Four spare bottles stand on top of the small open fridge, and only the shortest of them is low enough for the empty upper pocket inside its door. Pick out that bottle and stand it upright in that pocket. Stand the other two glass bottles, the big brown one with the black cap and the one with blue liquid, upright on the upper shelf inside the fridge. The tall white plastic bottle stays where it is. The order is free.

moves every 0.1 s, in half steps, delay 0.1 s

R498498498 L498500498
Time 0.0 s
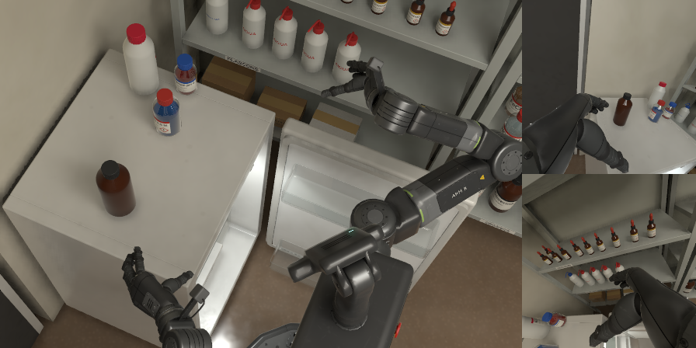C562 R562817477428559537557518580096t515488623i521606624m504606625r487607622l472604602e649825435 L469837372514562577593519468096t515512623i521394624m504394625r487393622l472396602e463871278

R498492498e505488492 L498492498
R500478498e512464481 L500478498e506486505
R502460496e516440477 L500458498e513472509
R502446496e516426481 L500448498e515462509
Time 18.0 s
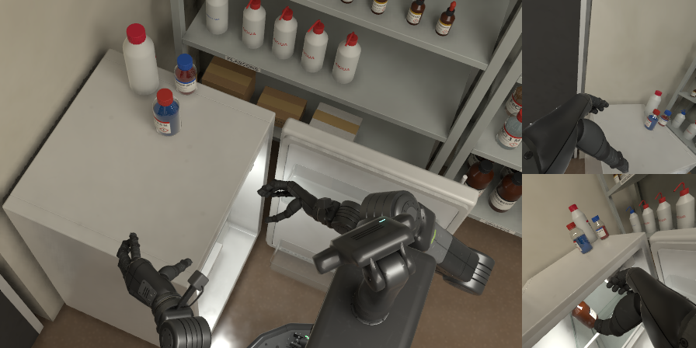C562 R527902439413545482480500598063t515508625i521586626m504586625r488587622l473589609e642872387 L469818371514562577593519468096t515512623i521394624m504394625r487393622l472396602e470856280

R484416578500514496500
R475424582502516494500
R465432587502518494500
R459438588502518494500
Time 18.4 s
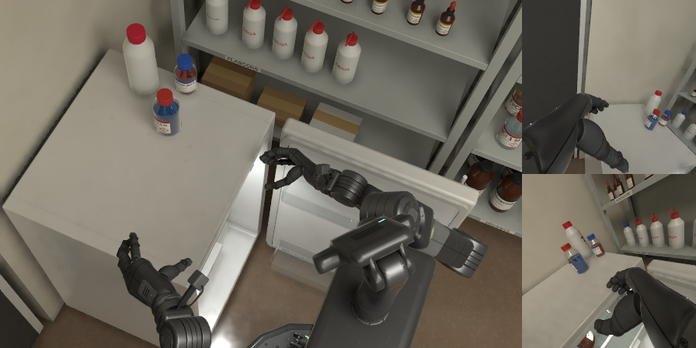C562 R525884455413548490489500599064t515508625i521586626m504586625r488587622l473589609e638876399 L469818371514562577593519468096t515512623i521394624m504394625r487393622l472396602e469856281

R451444588502518494500
R447450591502520494500e406526596
R443454591500522494500e401516594
R441456589500522494500e399504591
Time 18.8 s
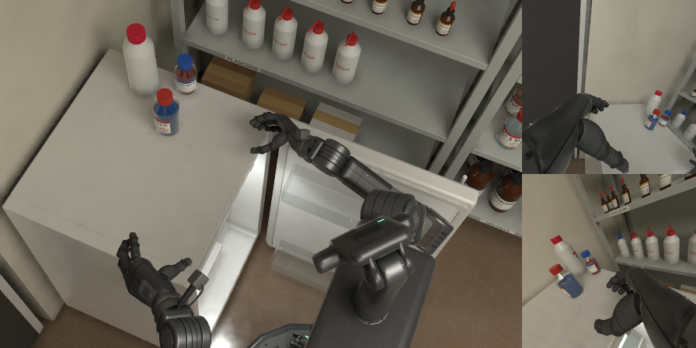C562 R516873474415552502502500600064t515508625i521586626m504586625r488587622l473589609e621884418 L469818371514562577593519468096t515512623i521394624m504394625r487393622l472396602e469856281

R439460587500520494500e396496583
R437462587500520496500e396488575
R435466588500522496500e395480567
R435468586502522496500e398474559
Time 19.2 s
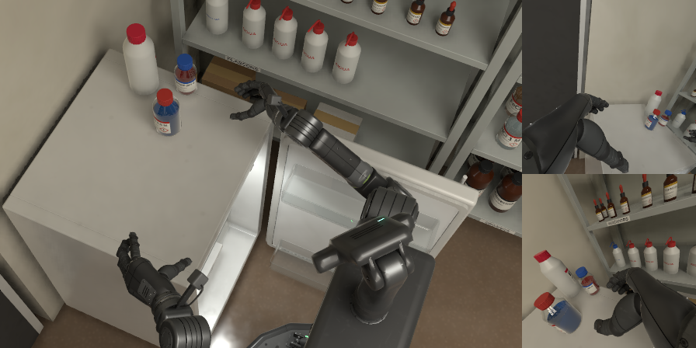C562 R504865493418555513516501599064t515508625i521586626m504586625r488587622l473589609e600883435 L469818372514562577593519468096t515512623i521394624m504394625r487393622l472396602e469856281

R435470584502522494500e400468550
R436474579500520496500
R445478565500516496500
R456484550500512498500
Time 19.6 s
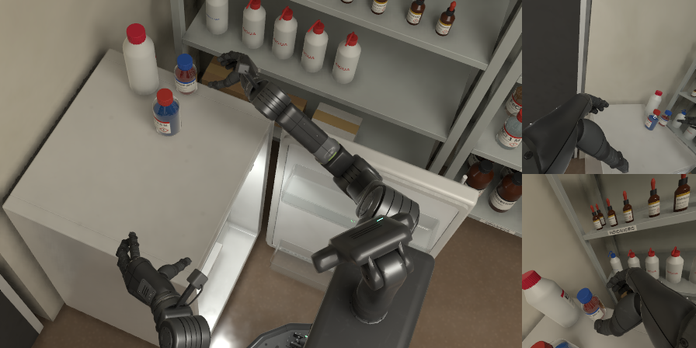C562 R491860512422558525531500595064t515508625i521586626m504586625r488587622l473589609e579877446 L469818372514562577593519468096t515512623i521394624m504394625r487393622l472396602e469856281

R476490526500508498500
hold
R500498498
hold
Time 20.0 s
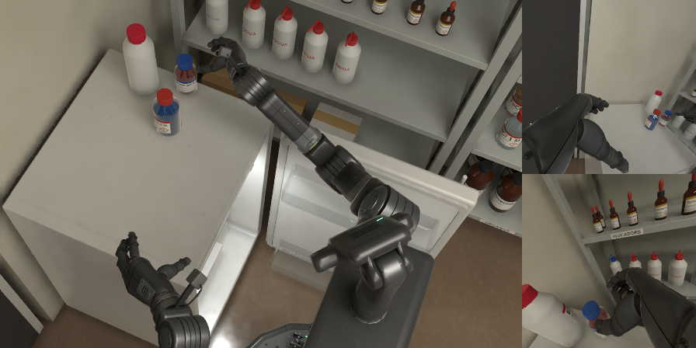C562 R485858519425559529537500593064t515508625i521586626m504586625r488587622l473589609e570873449 L468818372514562577593519468096t515512623i521394624m504394625r487393622l472396602e469856281

hold
R480514504502498502500
R459528509502496502500
R445538515500496502500
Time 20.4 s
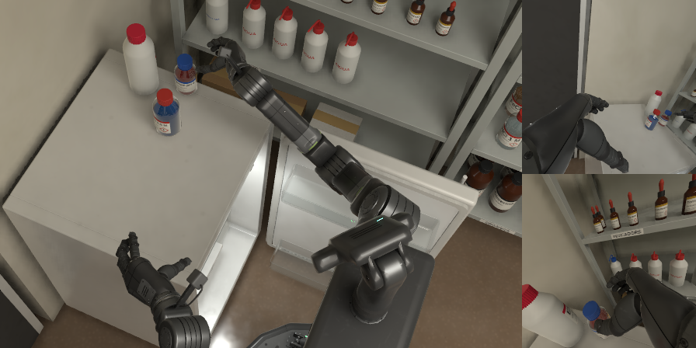C562 R484859520425559530536500593064t515508625i521586626m504586625r488587622l473589609e569873448 L469818372514562577593519468096t515512623i521394624m504394625r487393622l472396602e469856281

R445538517t500501500i500499500m500497500r500498500l500497500
R455534514i500500499m500499500r500496500e470492498
R469524509t500510500i500496500m500497500
R484510505t500502500i500498500
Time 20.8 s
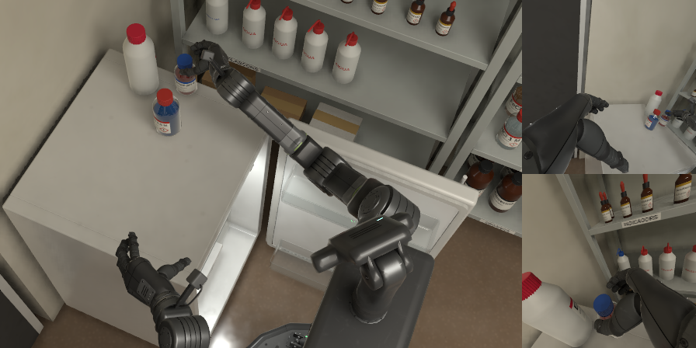C562 R473867523424558528534500594062t515508625i521586626m504585625r488586622l473586609e562872447 L468819372514562577593519468096t515512623i521394624m504394625r487393622l472396602e469856281

Rt500508499i500495500m500496499
Rt500497500i500499500m500499500
Rt500501500i500498500m500498500r500497500l500496500
Rt500504500i500494500m500493500r500492500l500491500
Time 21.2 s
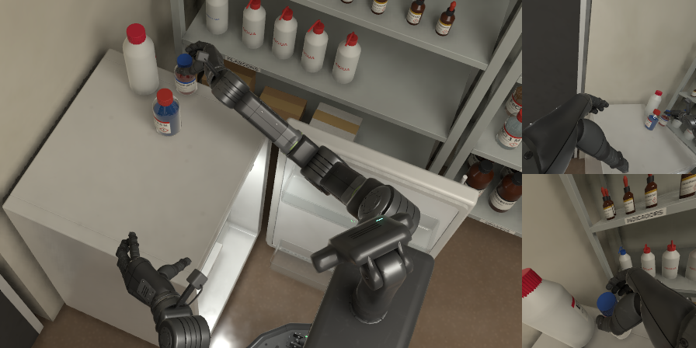C562 R471869524424558528535500594054t515513625i521582626m504582625r488583622l473585609e560872447 L469818372514562577593519468096t515512623i521394624m504394625r487393622l472396602e469856281

Rt500511500i500488500m500488500r500488500l500487500
Rt500511500i500488500m500488500r500488500l500488500
Rt500511500i500489500m500490500r500489500l500495500
Rt500505498i500498499m500499499r500496500l500497500
